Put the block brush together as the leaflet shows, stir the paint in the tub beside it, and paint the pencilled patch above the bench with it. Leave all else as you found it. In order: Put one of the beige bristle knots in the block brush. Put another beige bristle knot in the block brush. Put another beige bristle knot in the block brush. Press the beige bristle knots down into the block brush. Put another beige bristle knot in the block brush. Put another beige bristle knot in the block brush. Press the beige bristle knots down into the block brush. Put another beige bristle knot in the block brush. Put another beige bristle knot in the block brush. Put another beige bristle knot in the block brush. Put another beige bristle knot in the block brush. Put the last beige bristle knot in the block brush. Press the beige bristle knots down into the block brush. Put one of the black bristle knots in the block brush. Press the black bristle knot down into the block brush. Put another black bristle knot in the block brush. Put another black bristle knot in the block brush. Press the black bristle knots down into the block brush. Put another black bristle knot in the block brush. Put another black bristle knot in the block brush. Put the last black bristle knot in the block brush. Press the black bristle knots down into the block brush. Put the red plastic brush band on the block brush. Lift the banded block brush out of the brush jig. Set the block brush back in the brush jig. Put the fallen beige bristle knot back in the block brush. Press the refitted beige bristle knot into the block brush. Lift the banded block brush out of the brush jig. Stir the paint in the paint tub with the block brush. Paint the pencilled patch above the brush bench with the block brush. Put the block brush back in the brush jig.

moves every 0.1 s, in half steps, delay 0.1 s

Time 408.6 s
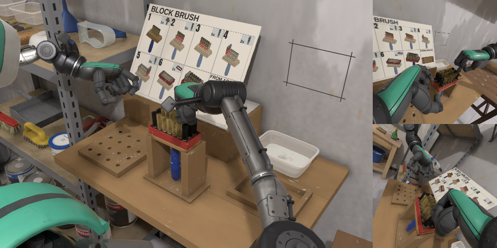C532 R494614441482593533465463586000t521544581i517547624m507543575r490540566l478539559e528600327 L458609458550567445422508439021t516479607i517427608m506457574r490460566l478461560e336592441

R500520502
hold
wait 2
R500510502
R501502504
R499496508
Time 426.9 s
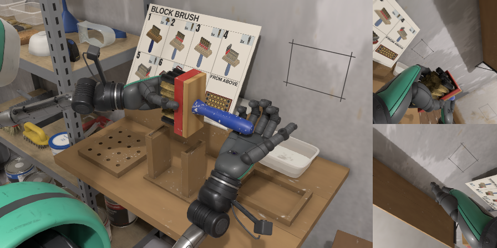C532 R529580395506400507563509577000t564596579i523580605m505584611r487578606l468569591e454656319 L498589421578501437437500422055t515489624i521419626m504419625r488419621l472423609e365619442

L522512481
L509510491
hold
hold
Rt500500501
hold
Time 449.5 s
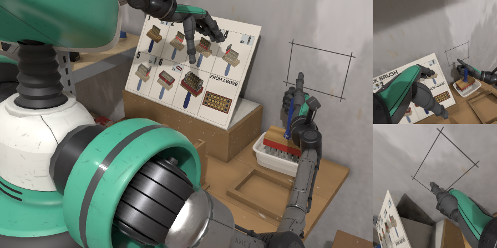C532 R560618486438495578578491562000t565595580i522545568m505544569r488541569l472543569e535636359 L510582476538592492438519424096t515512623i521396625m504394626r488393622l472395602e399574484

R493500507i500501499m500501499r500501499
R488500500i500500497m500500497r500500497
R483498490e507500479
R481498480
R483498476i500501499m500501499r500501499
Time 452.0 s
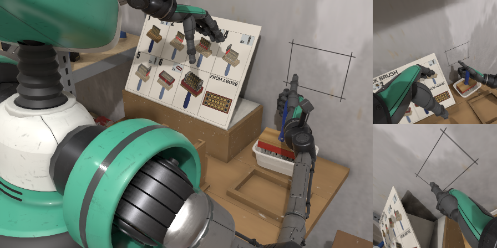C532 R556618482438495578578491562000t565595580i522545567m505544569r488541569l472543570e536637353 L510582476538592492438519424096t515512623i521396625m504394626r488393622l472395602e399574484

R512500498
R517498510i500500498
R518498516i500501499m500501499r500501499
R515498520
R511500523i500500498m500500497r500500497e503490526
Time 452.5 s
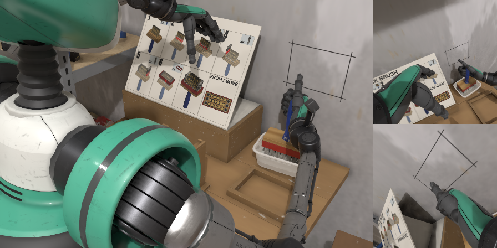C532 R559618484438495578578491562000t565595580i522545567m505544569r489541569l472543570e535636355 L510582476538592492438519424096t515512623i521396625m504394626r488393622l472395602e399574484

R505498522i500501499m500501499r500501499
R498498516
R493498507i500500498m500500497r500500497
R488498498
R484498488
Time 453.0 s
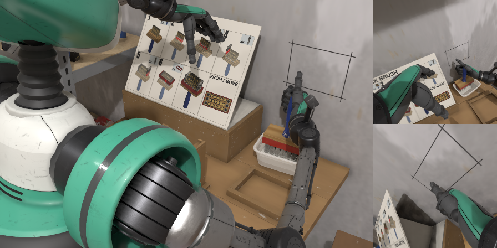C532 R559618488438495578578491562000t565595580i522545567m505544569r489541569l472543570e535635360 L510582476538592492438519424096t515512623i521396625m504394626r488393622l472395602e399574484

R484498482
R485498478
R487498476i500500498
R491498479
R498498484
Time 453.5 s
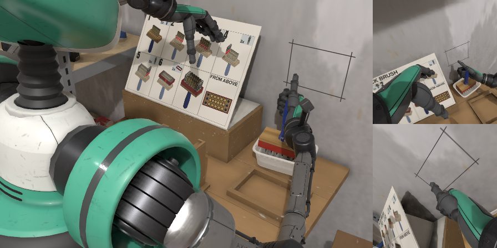C532 R556618482438495578578491561000t565595580i522544567m505543569r489541569l472543570e536637353 L510582476538592492438519424096t515512623i521396625m504394626r488393622l472395602e399574484

R505498493
R512498502
R515498510
R516498514i500501499m500501499r500501499
R509498511
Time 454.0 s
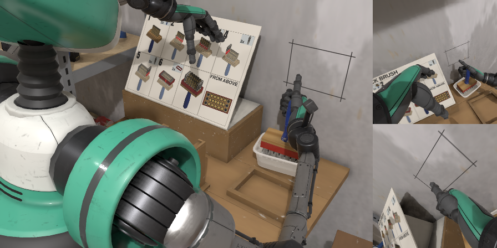C532 R558618483438495578578491562000t565595580i522544567m505543569r489541569l472543569e536636354 L510582476538592492438519424096t515512623i521396625m504394626r488393622l472395602e399574484

Ri500500498m500500497r500500497
R500498500i500501499m500501499r500501499
Ri500500497m500500497r500500497
hold
hold
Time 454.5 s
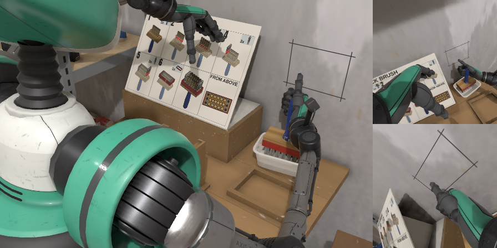C532 R559618484438495578578491562000t565595580i522545567m505544569r489541569l472543570e536636356 L510582476538592492438519424096t515512623i521396625m504394626r488393622l472395602e399574484

hold
hold
Ri500500498
hold
hold
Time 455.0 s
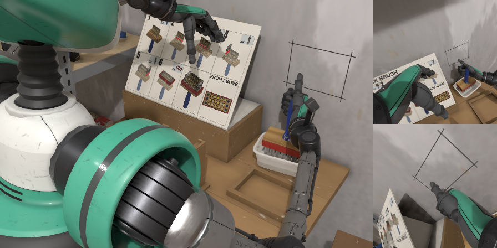C532 R559618484438495578578491562000t565595580i522544567m505543569r489541569l472543570e536636356 L510582476538592492438519424096t515512623i521396625m504394626r488393622l472395602e399574484

hold
hold
hold
hold
hold
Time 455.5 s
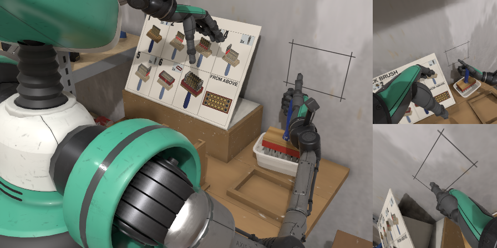C532 R559618484438495578578491562000t565595580i522544567m505543569r489541569l472543570e536636356 L510582476538592492438519424096t515512623i521396625m504394626r488393622l472395602e399574484

hold
hold
hold
hold
hold
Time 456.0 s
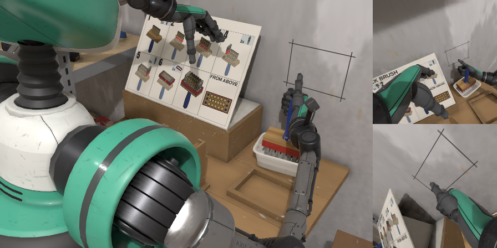C532 R559618484438495578578491562000t565595580i522544567m505543569r489541569l472543570e536636356 L510582476538592492438519424096t515512623i521396625m504394626r488393622l472395602e399574484

R496490499
R494480497
R493464495
R497452496
R499440496e537460487
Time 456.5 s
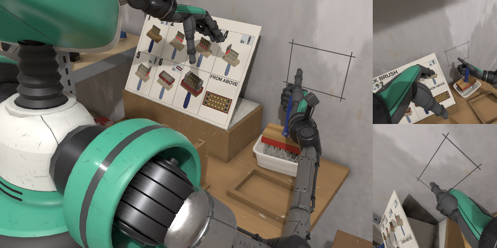C532 R558612483438495578578491562000t565595580i522544567m505543569r489541569l472543570e539633354 L510582476538592492438519424096t515512623i521396625m504394626r488393622l472395602e399574484

R498436498
R498446498
R500462498i500501499m500501499r500501499
R500478498
R500490500i500500498m500500497r500500497
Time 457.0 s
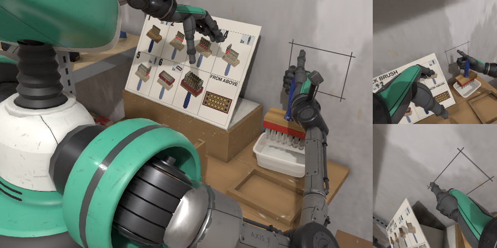C532 R558600483438495578578491562000t565595580i522545567m505544569r489541569l472543570e546625352 L510582476538592492438519424096t515512623i521396625m504394626r488393622l472395602e399574484

hold
hold
hold
hold
hold
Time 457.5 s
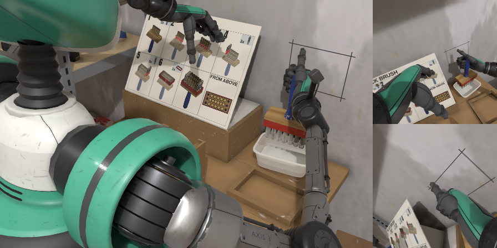C532 R558600483438495578578491562000t565595580i522544567m505543568r489541569l472543570e546625352 L510582476538592492438519424096t515512623i521396625m504394626r488393622l472395602e399574484

hold
hold
R486484484511500491500
R472470467524500481500
R467466462529502478500
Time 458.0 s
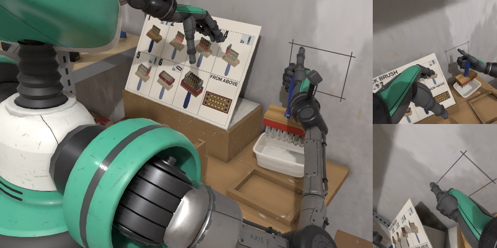C532 R555597480437493578577481560000t565595580i522544567m505543568r489541569l472543570e542630351 L510582476538592492438519424096t515512623i521396625m504394626r488393622l472395602e399574484

R469468464529502478500i500501499m500501499r500501499
R471474465529502478500
R474480467531502478500m500501498
R474486467531500478500m500501498
R472490469531500476500i500500497m500500496r500500496
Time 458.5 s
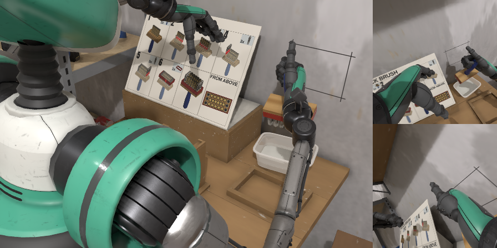C532 R549591472437485577573454551000t565595580i522545567m505544569r489541569l472543570e529642354 L510582476538592492438519424096t515512623i521396625m504394626r488393622l472395602e399574484

R474494473531502476500e443528528
R477496477531502478500
R479500479529500478500i500500497e467512523
R479502481531500478500
R482506482531500478500
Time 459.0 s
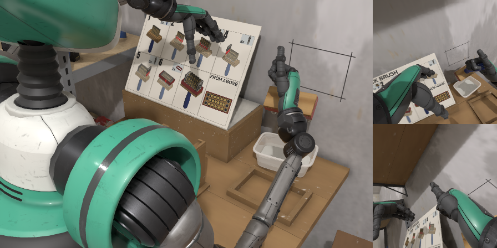C532 R543591465435479573562429534000t565595580i522544566m505543568r489541568l472543570e515649360 L510582476538592492438519424096t515512623i521396625m504394626r488393622l472395602e399574484

R482510486531500478500i500500497
R487512492529500476500m500500496r499500497
R489514493531500476500
R492518497531500476500
R492520499529502476500i500500497
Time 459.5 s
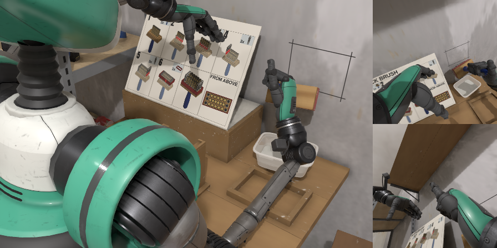C532 R539594462431472567546412511000t565595580i522544565m505542567r488540568l472543569e509649369 L510582476538592492438519424096t515512623i521396625m504394626r488393622l472395602e399574484

R494520503529502476500r500501496
R495520505527500476500m500501496e526470533
R497512504518500485500i500500497l500500499
R498504500507500493500r500500497l500500499
Rt497501499i500500497m500501497r500500497
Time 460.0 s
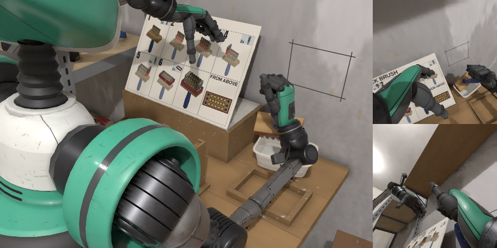C532 R538599462428470562531405491000t564596580i522543562m505543564r488541564l472544568e512643377 L510582476538592492438519424096t515512623i521396625m504394626r488393622l472395602e399574484

Rt497502499m500501497l500500499
Rt496502499i500501497l500500499
Rt494503499i500501498m500501497r500500498
Rt495502499i500501498r500500498l500500499
Rt496502499i500501498m500501497r500500498l500500499
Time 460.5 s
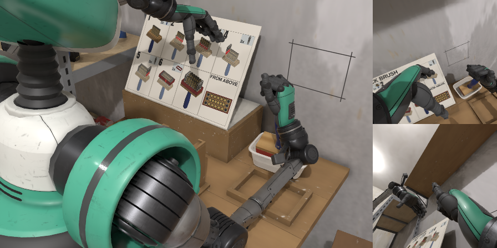C532 R538599462427471562530405491000t559598579i522544559m505544560r488541561l472544567e512643377 L510582476538592492438519424096t515512623i521396625m504394626r488393622l472395602e399574484

Rt497501499i500501498r500500498l500500499
Ri501501498m500501498r500500498l500500499
Rm500501498r500501498l500500499
Rt499500500i500501499m500501498r500501498l500500499
Ri500501499m500501498r500501498l500500499
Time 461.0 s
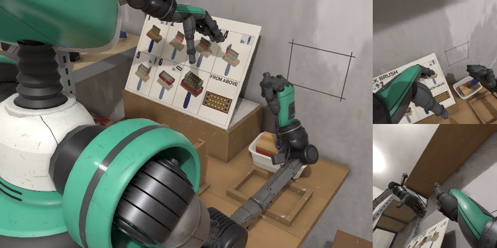C532 R538599462427471562530405491000t555600578i523546556m505545557r488541558l472544565e512643377 L510582476538592492438519424096t515512623i521396625m504394626r488393622l472395602e399574484

Rm500501497r500501498l500500499
Ri500501499r500501498l500500499
Rr500501498l500500499
R505494495i500502499m500501497r500501498l500500499
R515486488r500501498l500500499
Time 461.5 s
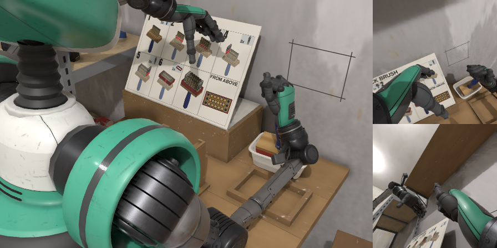C532 R538599462427471562530405491000t554600578i523546556m505545554r488543555l472544564e512643377 L510582476538592492438519424096t515512623i521396625m504394626r488393622l472395602e399574484

R522468483r500501498l500500499
R522450483l500500499
R518454485492506499500r500501498l500500499
R515472488479514495500l500500499
R513486488471520494500l500500499
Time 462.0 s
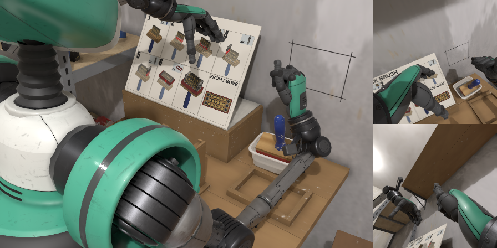C532 R543590459429474565529405494000t554600578i523546556m505544553r488543553l472544563e515643376 L510582476538592492438519424096t515512623i521396625m504394626r488393622l472395602e399574484

R513488488469522494500r499501498l500500499e520518435
R512494486469524492500l500500499
R512498486471524492500l500500499
R512500486471522494500r500501498l500500499e528504434
R511504489469522494500
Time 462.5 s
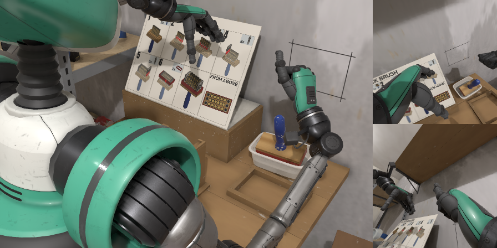C532 R547589456443500582524404516000t554600578i523546556m505544553r487543551l471544561e520647360 L510582476538592492438519424096t515512623i521396625m504394626r488393622l472395602e399574484

R507506489469522492500r500501498l500500499
R507506489471522492500r500501498
R505508491471522492500r500501498l500500499
R505510493469522492500r500501498
R503510494469522492500r500501498l500500499
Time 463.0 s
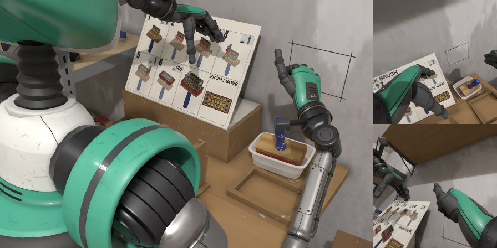C532 R550593454463530588523411540000t554600578i523546556m505544553r488542549l471544560e532641338 L510582476538592492438519424096t515512623i521396625m504394626r488393622l472395602e399574484

R503510494469522492500r500501498
R501510496469522492500r500501498l500500499
R499510496471522494500r500501498
R499512496471522494500l500500499
R502514498469522492500
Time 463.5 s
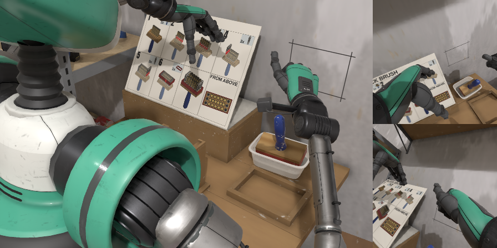C532 R550597453483556581527423558000t554600578i523546556m505544553r488542547l471544558e544623323 L510582476538592492438519424096t515512623i521396625m504394626r488393622l472395602e399574484

R504512501469524492500
R504512501469524492500l500500499
R504512501469522492500
R502514502469522492500
R502514502469522492500l500500499
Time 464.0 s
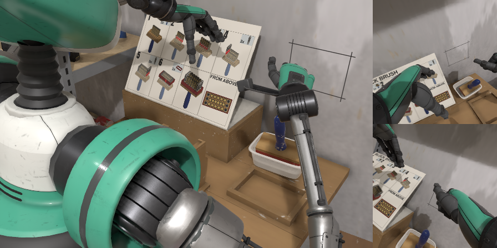C532 R552602452502577564536440571000t554600578i523546556m505544553r488542547l471544557e547623332 L510582476538592492438519424096t515512623i521396625m504394626r488393622l472395602e399574484

R500516502469522492500
R501516504469522492500
R501516506469522492500l500500499
R503520508473520493500
R503528510479516495500
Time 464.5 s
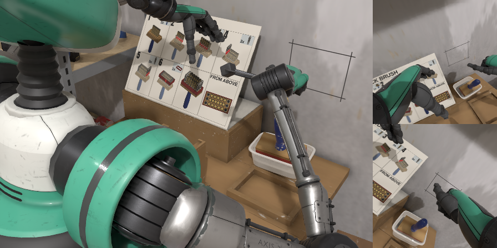C532 R553606453517590541547456577000t554600578i523546556m505544553r488542547l471544556e549620342 L510582476538592492438519424096t515512623i521396625m504394626r488393622l472395602e399574484

R503524508485510496500l499500499
hold
hold
Rl500500499
hold
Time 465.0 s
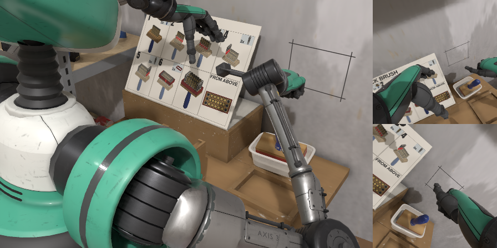C532 R554610454521592532550462577000t554600578i523546556m505544553r488542547l470544555e549620349 L510582476538592492438519424096t515512623i521396625m504394626r488393622l472395602e399574484

hold
Rt501500500i500499498m500501497r500501498
Rt512490506i499489511m500497503
Rt518463525i498490541m500493530r501500502l501500500
Rt503430542i498519567m500522566r501498508l503498502
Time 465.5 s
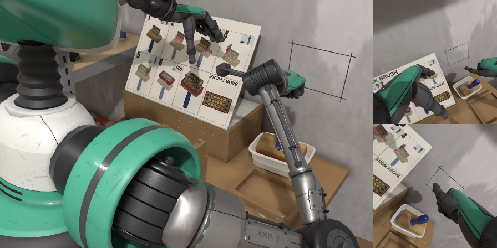C532 R554610454521592532550462577000t560596581i522539560m505542553r488542546l471544554e549620349 L510582476538592492438519424096t515512623i521396625m504394626r488393622l472395602e399574484

Rt463408540i502568558m501552568r502498516l505497502
Rt449423524i503566531m501568544r502499515l506497503
Rt457453506i503543503m501541512r501500510l505497504
Rt483480498i501515497m501520500r500500505
Rt490490497i500508498m500509499r500500504l502499502
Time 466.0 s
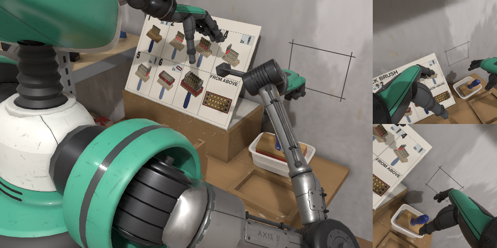C532 R554610454521592532550462577092t521493625i523601625m506599626r490540564l478539559e549620348 L510582476538592492438519424096t515512623i521396625m504394626r488393622l472395602e399574484

Ri500504499m500508500
Ri500501500r500501501
R500504500t498503501i500497501m500496500
R502522502t499509502i500493501m500489500
R504542503t500515502i500488501m500488500
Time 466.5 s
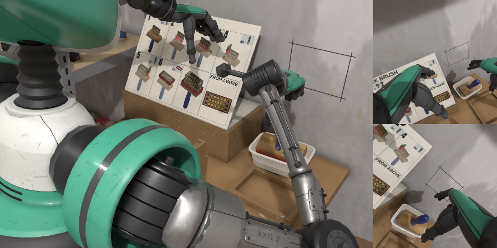C532 R554612454521592532550461577095t515491624i523602625m506601625r490540566l479539560e549620348 L510582476538592492438519424096t515512623i521396625m504394626r488393622l472395602e399574484

R509558509t500513500i500489500m500488500
R512564515t500509499i500491499m500488500
R513566521t500508499i500490499m500488500
R515562522i500489500m500489500
R513554521t500506500i500494500m500495500
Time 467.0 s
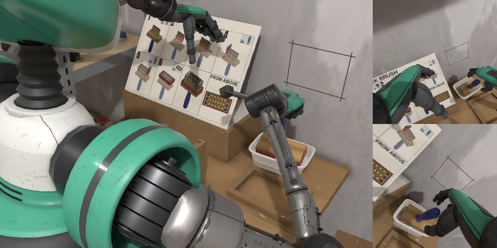C532 R557628458521592532550462578060t515508624i523584625m506583625r490540566l479539560e546626345 L510582476538592492438519424096t515512623i521396625m504394626r488393622l472395602e399574484

R508542515t500505500i500495500m500497500
R503528510t500505500
R503518506m500497499
Rt500510500i500495500m500494499r500500498l500500498
Rt500502500i500499500m500499500r500500501l501500500
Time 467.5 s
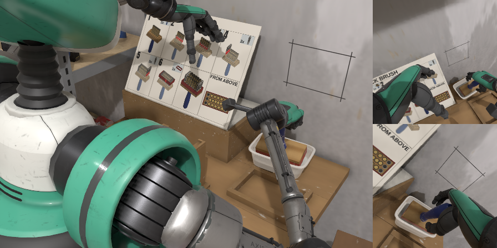C532 R559635461521592532550462577048t515515624i523578625m506578625r490540565l479539559e544628346 L510582476538592492438519424096t515512623i521396625m504394626r488393622l472395602e399574484

Rt500499500i500501500m500502500r500500501l500500501
Rl500500501
Rm500502500
hold
R500500500t500504500i500497500m500497500
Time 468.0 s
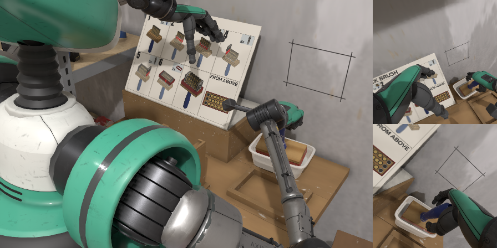C532 R559635461521592532550462577050t515514624i523579625m506579625r490540566l479539560e544628346 L510582476538592492438519424096t515512623i521396625m504394626r488393622l472395602e399574484

R500506502t500506500i500495500m500496500
R502512502m500496500
Rt500504500i500496500m500496500
Rt500503500i500499500m500499500
R500500500t500513498i500494499m500494499r500500498l500500498
